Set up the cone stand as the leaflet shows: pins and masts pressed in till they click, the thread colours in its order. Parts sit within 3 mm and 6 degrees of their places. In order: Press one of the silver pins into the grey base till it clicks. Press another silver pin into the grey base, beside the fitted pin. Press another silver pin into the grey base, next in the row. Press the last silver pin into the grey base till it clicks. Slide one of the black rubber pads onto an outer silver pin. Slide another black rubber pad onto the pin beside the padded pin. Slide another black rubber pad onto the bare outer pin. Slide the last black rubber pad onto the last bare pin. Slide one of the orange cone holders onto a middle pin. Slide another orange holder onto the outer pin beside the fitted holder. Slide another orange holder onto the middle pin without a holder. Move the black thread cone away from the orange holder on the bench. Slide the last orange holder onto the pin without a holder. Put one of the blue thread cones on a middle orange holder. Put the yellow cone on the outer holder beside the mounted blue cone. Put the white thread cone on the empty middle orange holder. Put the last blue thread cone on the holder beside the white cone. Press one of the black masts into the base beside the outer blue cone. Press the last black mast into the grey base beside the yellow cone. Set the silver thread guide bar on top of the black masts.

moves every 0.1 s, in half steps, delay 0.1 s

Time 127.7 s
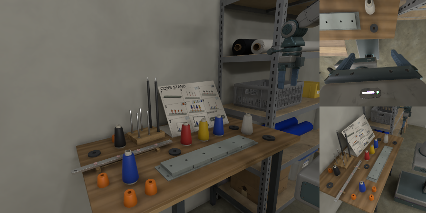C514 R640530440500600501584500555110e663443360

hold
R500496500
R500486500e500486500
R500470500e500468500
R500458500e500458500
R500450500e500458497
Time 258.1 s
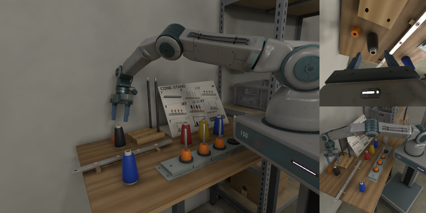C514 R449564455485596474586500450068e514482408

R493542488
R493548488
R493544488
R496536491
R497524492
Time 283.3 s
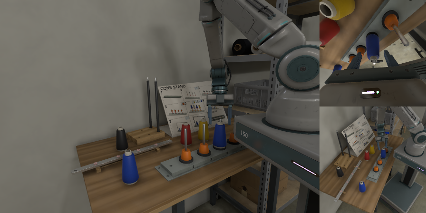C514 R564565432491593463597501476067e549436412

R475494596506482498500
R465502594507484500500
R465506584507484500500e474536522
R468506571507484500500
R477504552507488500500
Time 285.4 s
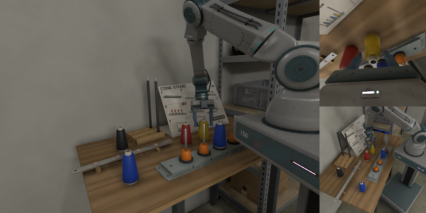C514 R553578460500596470600500499067e540453424

hold
R499498498500500500460
R499498498500500500460
R500500500500500500460
R500500500500500500490
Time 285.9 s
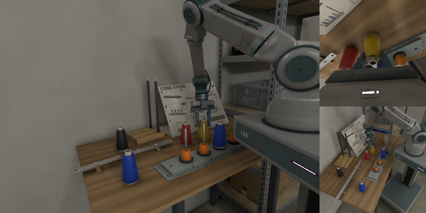C514 R553578459500596471600500499044e540453424

R500498500500500500490
R500486500500500500490
R503472500
R510462497
R516456495503500500500
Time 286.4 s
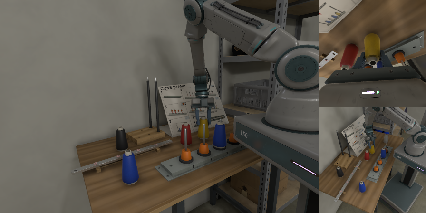C514 R554574459500596471600500499044e540451423

R518462494
R516474495
R508488497
R502496499
hold
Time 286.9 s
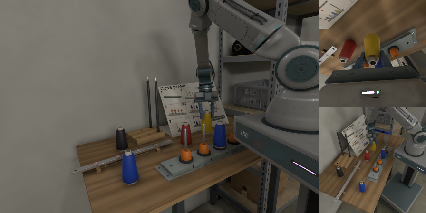C514 R557567458500596472600500499044e544445419

hold
R509486498
R519472496e508482484
R537448490502500499500
R552430483502500499500
R562416479503500500500
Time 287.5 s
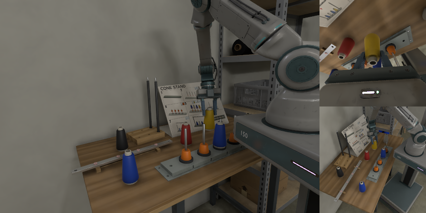C514 R561561457500596472600500499044e546441416

R566414475
R566424471
R563440468
R550460470497500500500
R534478475494500499500
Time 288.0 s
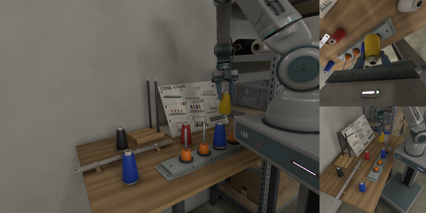C514 R579541450499597474600500499044e561425403

R518490487494500499500
hold
hold
hold
hold
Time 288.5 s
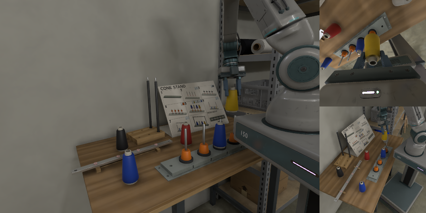C514 R583538447500596471600500499044e564423402

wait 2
R500500490
R500500480
R500502470
R501504464
R500508467
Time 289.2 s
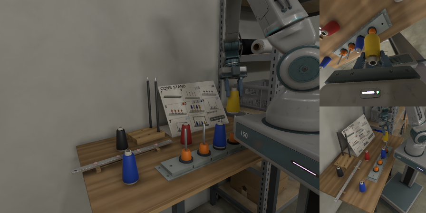C514 R583539442499596471600500499044e566421399

R501512474
R501524484
R500540493
R500558497
R499570498e459540558
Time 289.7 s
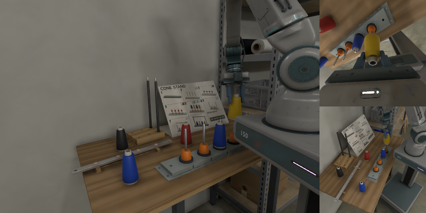C514 R583546437500596471600500499043e565422400

R500576500
R500574500
R502566499
R502556499
R499540498500500500500
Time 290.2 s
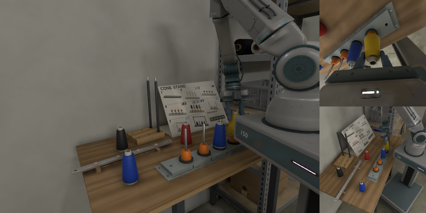C514 R583565437500596471600500499043e557433416

R500528500
R500514500
R500506500
hold
hold
